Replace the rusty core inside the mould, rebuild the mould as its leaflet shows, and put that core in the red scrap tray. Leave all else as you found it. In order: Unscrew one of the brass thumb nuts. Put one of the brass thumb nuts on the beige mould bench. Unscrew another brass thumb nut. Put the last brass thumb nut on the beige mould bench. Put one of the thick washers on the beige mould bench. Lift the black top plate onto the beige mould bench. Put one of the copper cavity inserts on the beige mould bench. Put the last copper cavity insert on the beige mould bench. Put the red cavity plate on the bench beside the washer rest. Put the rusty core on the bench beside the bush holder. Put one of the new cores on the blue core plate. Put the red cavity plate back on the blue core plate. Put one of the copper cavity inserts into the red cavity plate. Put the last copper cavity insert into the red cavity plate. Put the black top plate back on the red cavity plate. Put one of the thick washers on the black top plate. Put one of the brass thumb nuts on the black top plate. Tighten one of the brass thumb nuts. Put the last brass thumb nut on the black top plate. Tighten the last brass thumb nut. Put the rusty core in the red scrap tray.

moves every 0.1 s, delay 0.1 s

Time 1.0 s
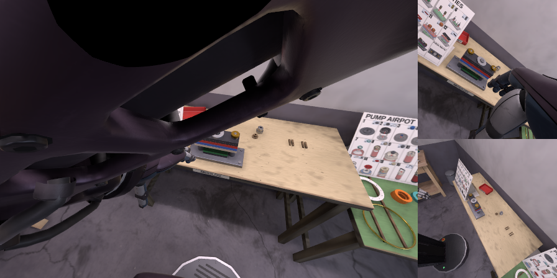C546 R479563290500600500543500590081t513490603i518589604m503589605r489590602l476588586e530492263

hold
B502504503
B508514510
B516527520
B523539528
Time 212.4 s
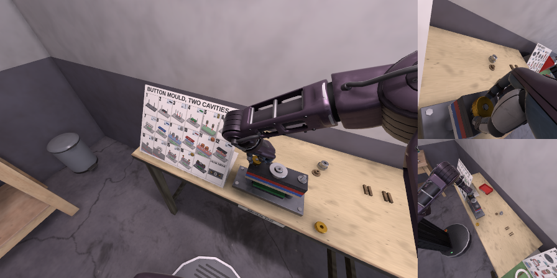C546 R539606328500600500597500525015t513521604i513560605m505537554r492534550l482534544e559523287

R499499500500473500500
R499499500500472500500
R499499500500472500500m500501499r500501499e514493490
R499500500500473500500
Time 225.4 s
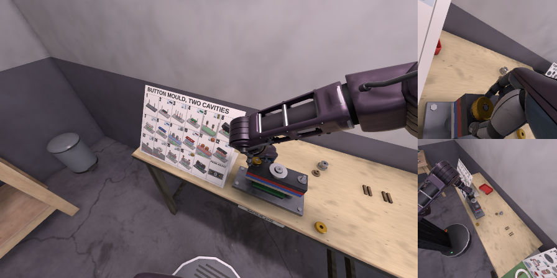C546 R540606328500600501592500540027t513512604i513567606m505536562r492534555l482533550e562522285

R499500499500515500500
hold
hold
Rt500505500i500495500
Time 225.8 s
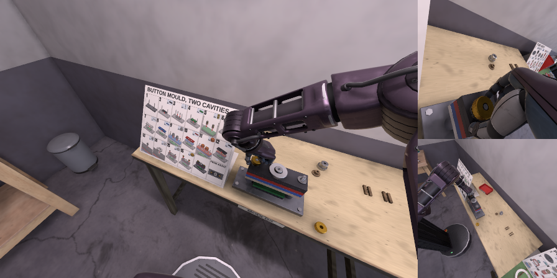C546 R539606328500600500598500521027t513512604i513567606m505536562r492534555l482533550e558524288

hold
Rt500505500i500494500
Rt500504500i500494500
Rt500504500i500494500
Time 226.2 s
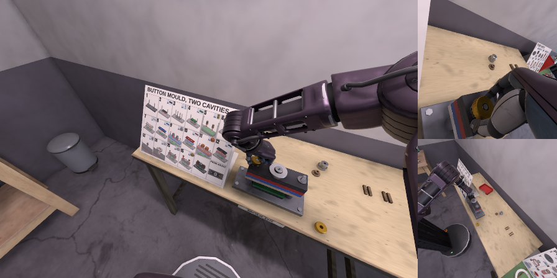C546 R539606328500600500598500522019t513517604i513561606m505536562r492534555l482533550e558524288

Rt499504500i500499500
Rt499504500
Rt500504499i501492498
Rt501509498i502485497m500500498r500500498l500500498
Rt501513496i502481495m500500497
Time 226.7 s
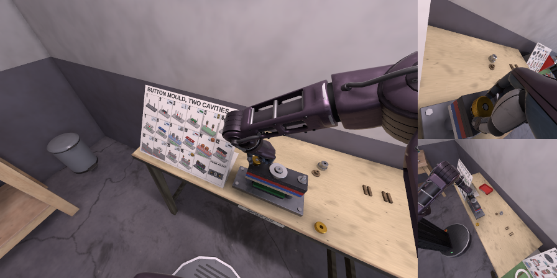C546 R540606328500600500598500522016t513520605i513560606m505536562r492534555l482533550e558524288

Rt501514496r500500497l501500498
Rm500500497l501500498
Rr500500498
Rm500500497r500500498l500500498
hold
R498499499500498500500m500500497r500500498l500500498
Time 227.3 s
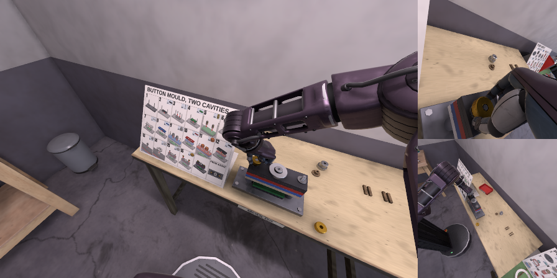C546 R540606328500600500598500522015t513520604i512558605m506536556r492533551l482533546e558524287

R498499499500490500500
R499499499500481500500
R499499499500474500500m500501499r500501498l500501498e508490492
R498499499500472500500
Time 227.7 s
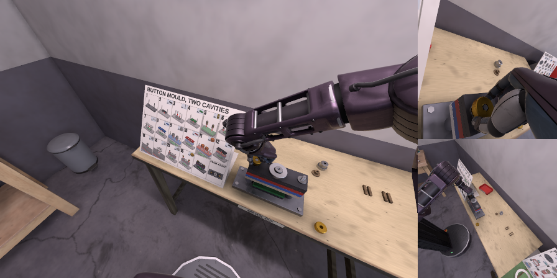C546 R540606328500600500593500537015t513520604i512558605m506536554r492533549l482533545e560523287

R498499499500472500500
R498500499500473500500
R498500499500473500500r500501500l500501500
R498500499500473500500e528508490
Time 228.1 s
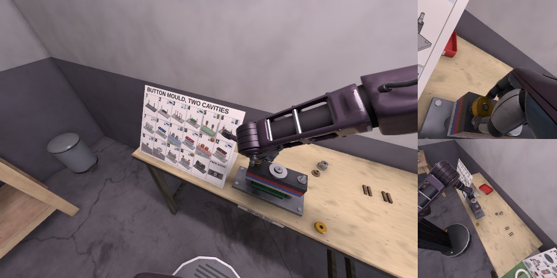C546 R539606328500600500573500568015t514520604i512559606m506537553r492534547l482534543e564520283

R498500499500472500500e536517489
R498500499500472500500
R498499499500473500500t500513497r499501499
R498500499500473500500
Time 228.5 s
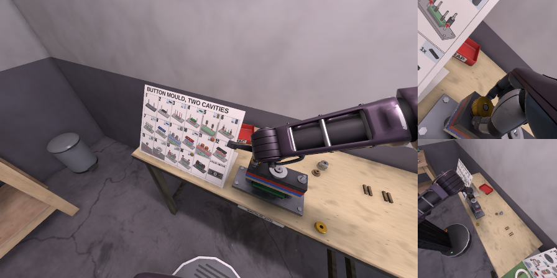C546 R539606329500600500544500590015t513521604i512559606m506537553r492535547l482535543e575523279

R498500499500473501500
R498499499500473501500
R498499499500473500500e520506487
R498500499500473500500e521510487
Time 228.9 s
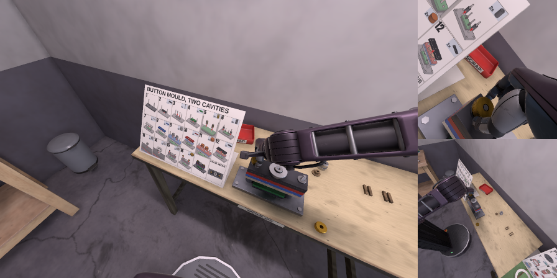C546 R539605329500600500510500600015t513520604i512559606m506537553r491536547l482535543e583524274

R498500499500472500500e520511487
R499500498500472500500e518512488
R499500498500473500500e516512490
R499500498499473500500e514512492
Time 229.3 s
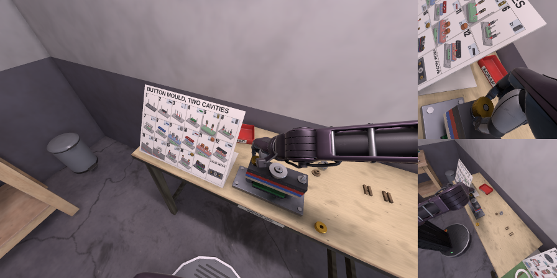C546 R539606329500600500473500596015t513521604i512559606m506537553r491536547l482535543e590528269

R499500498499473501500e509508494
R498500498500474501500
R498500499500483501500
R499500499500493500500
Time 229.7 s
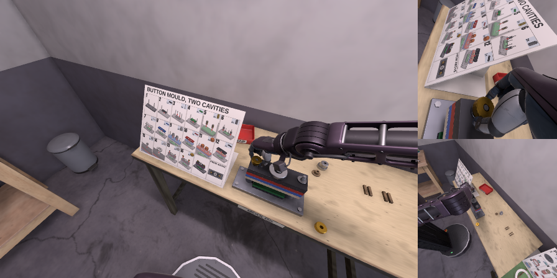C546 R538606329499600500442499581015t512521604i512559606m506537553r491536547l482535543e593531267

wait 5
Rt501507498i502491498
Rt499500500i500499500
Rt500498500i500502500
Rt500496500i500504500
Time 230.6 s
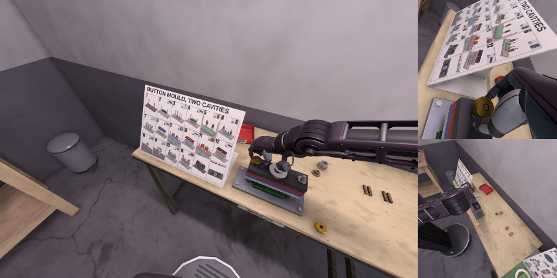C546 R538606329499600500440500580017t512520604i512560606m506537553r491536547l482535543e594531267

Rt500492500i500508499m500500502r500500501l500500501
Ri501507499m500500505r501497503l500500503
Ri501503500m500500505r500498505l500499503
Rt501499500m500500505r500499503l501498505
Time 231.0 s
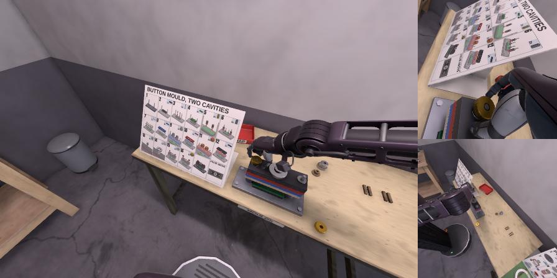C546 R538606329499600500440500580028t512513604i512568605m506537557r492534549l481535545e594531267

R498500499500506500500m500499504r500500502l501498503e502503500
R498500499500518499500i500499500m500499503r500500502l501499502e504508499
R499500499500528499500l500500501
R499500500500533500500r500500502l500500502
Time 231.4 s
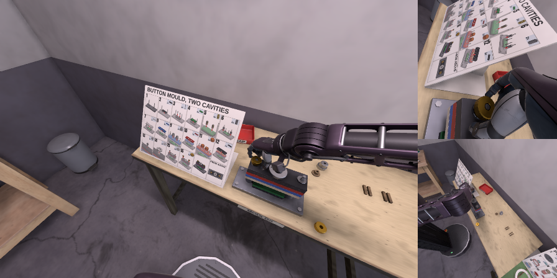C546 R538606328500600499451500587027t513512604i513567605m506536561r492533553l482533549e594532267

R498499501501534500500r500500502l500500501
R497500500500535500500
R497500500500534500500r500500501
R498500500500534500500m500500501e484499517
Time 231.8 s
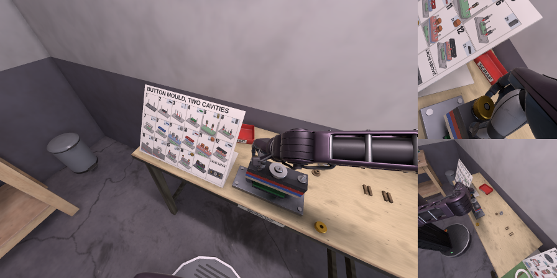C546 R539606329500600500494500600027t513512604i513567605m506536562r492533555l482533550e593536270

R499499500500534500500e479493519
R498499500500533500500e473486519
R498499500500533499500e466478519
R499500500500533499500e460473518
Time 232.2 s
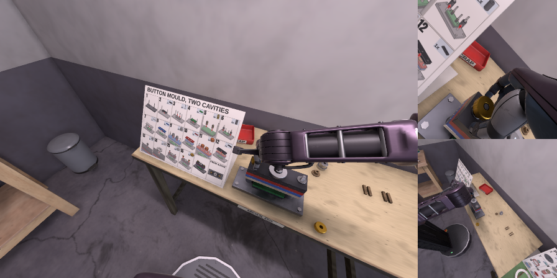C546 R539606329499600500537500593027t513512604i513567605m506536563r492533555l482533550e586534276

R500499500500534499500e458473516
R499499500500534500500e460479514
R499499499500534500500e461483512
R499499499500533499500e463487510
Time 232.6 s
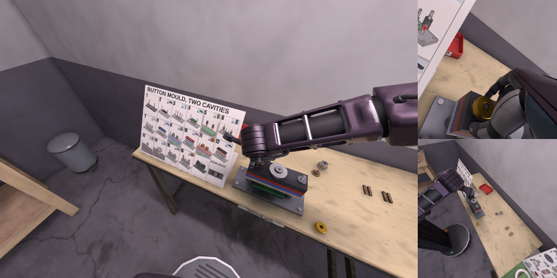C546 R540606328499600500574500567027t513512604i513567605m506536563r492533555l482533550e572525283

R499500499500533499500
R498500500500533500500
R498499500500527500500
hold
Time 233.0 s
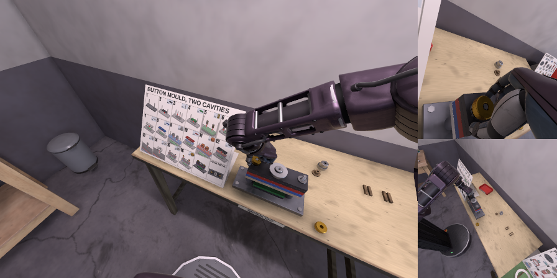C546 R540606328500600501596500529027t513512604i513567605m506536563r492533555l482533550e560523286

hold
R500500499500500500500
Rt500505500i500495500
hold
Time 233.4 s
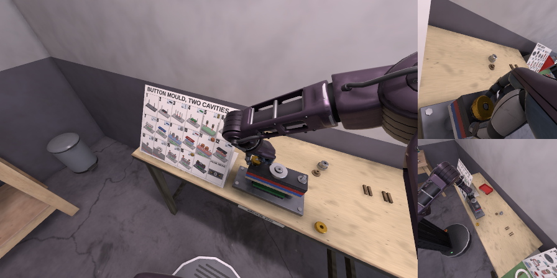C546 R540606328500600500598500522027t513512604i513567605m506536563r492533555l482533550e559524288

Rt500505500i500495500
Rt500504500i500495500
Rt500503500i500495500
Rt500503500i500497500
Rt499500500
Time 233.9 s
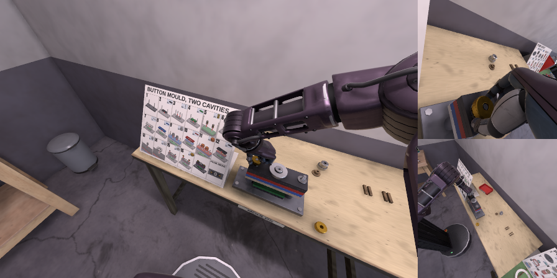C546 R540606328500600500598500522017t513518604i513560606m506536563r492533555l482533550e559524288

Rt500506499i501493498m500500499
Rt501512498i502487497m500500497r500500498l500500498
Rt501515497i502485496l501500498
Rm500500497r500500497l501500498
Rt501515496i502484496m500500497l501500498
Rt501514496r500500498
Rm500500497r500500498l500500498
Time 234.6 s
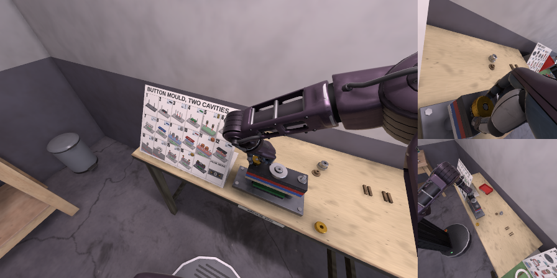C546 R540606328500600500598500522015t513520604i513559605m506536558r492533552l483533547e559524288

hold
R498499500500499500500m500500497r500500498l500500498
R498499500500490500500
R499499500500480500500e505491494
R499499500500474500500m500501499r500501499l500501499
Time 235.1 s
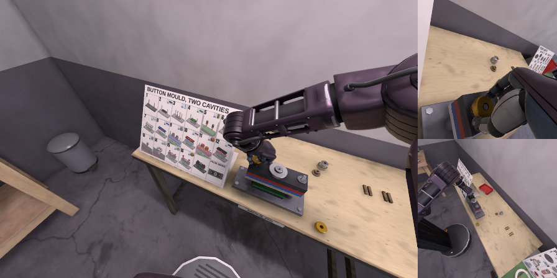C546 R540606328500600500596500529015t513520604i513559605m506536554r492533549l482533545e559524287

R499499499500473500500
R499499500500473500500
R499500500500472500500
R498499500500472500500m500501499r500501499l500501499
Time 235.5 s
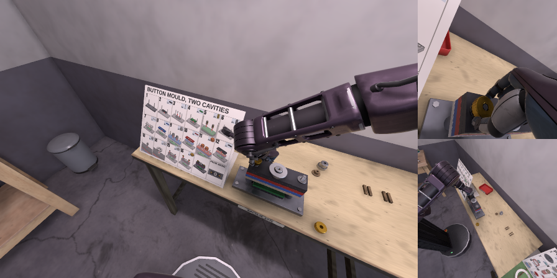C546 R540606328500600500579500561016t513520604i513558605m506537553r492534548l482534544e563520284

R498499499500472500500e527506490
R498499499500472500500e535515489
R498500499500473500500
R498500499500473500500r499501499
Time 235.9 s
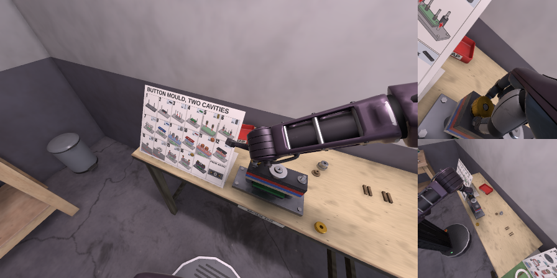C546 R539606328500600500552500586016t513520604i513559606m506538552r492535547l482535543e573522280

R498499499500473500500
R498499499500473501500
R498500499500473501500
R498500499500473501500e519505487
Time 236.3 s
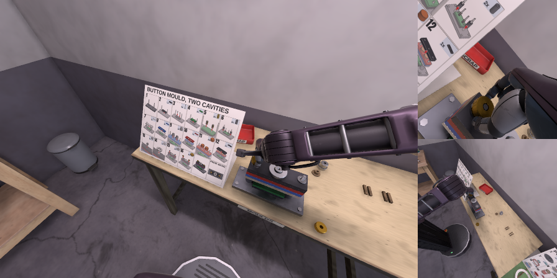C546 R539606329500600500518500598016t513520604i513559606m506538552r491536547l482535543e581524275

R498499499500473500500e520510487
R498499499500473500500e519511487
R498500498500473500500e518512488
R498500498500472500500e515511490
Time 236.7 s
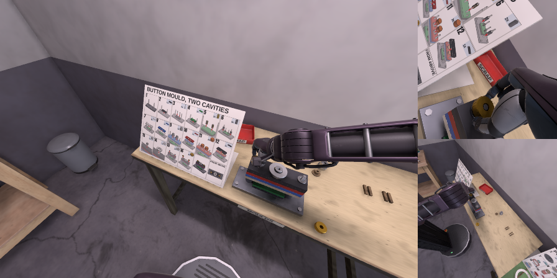C546 R539606329500600500483500598016t513520604i513559606m506538552r491536547l482535543e588527270

R498500498500472500500e513511492
R498500498499472500500e509508494
R498500498499475501500
R498500498500483501500t503513497r500501500
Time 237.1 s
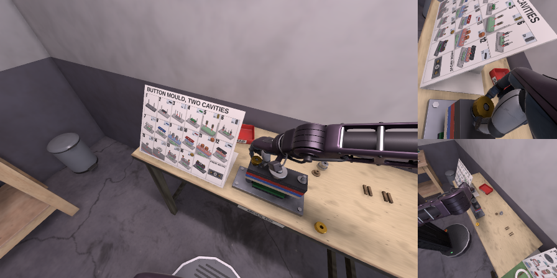C546 R538606329500600500448500585016t512521604i513559606m506538552r491536547l482535543e593531267

hold
R498500498
hold
hold
hold
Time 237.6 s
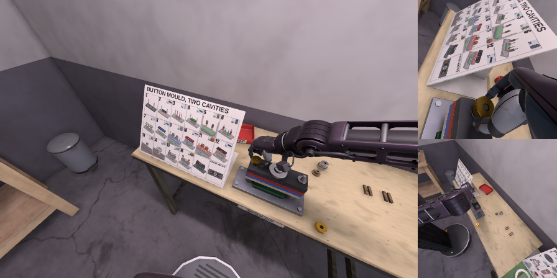C546 R538606329499600501439499579016t512520604i513559606m506538552r491536547l482535543e594531266

hold
R498499499500500500500
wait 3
Rt502509499i501490498
Rt500501500i500498500
Rt500498500i500502500
Rt500497500i500504500
R499500499t500493500i500507500m500499502r500499501l500500501
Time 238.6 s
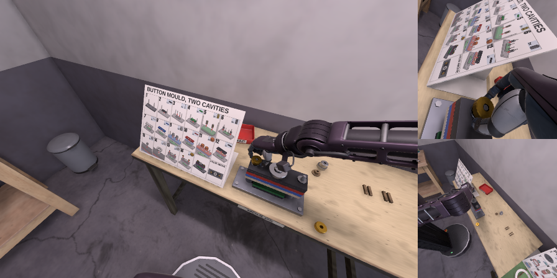C546 R538605329499600501439499579019t512518604i513561606m506538552r491536547l482535543e594531267

Rm500499505r500500503l500500502
Rt500496500m500498506r500499504l500499502
Rm500499506r500497504l501498505
Ri500500499m500500505r500498503l500499503
